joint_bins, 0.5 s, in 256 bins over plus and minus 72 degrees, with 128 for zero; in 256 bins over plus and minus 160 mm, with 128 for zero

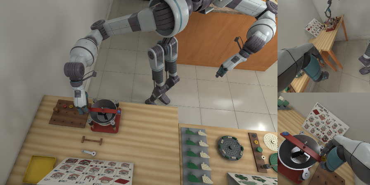R joints -47 23 82 113 70 -68 -7, 41 -811 187, 0 1 -100, 78 -62 -1, 20, tips 21 38 153, 34 78 155, 9 78 154. L joints 77 52 -75 133 85 -60 -15, 414 24 226, -2 -2 -100, 2 100 -2, 23, tips 21 -28 153, 22 -88 154, 9 -54 93. Torso joints 545. Base. Camera 552 -855 1113, -36 34 -87, 64 77 3

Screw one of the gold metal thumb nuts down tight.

145 130 120 144 65 89 220 4 129 133 126 128 125 127 128 125 127 128 128 128 128 128 128 128 50 128 128 128 128 128 128 128 128 128 127 128 128 128
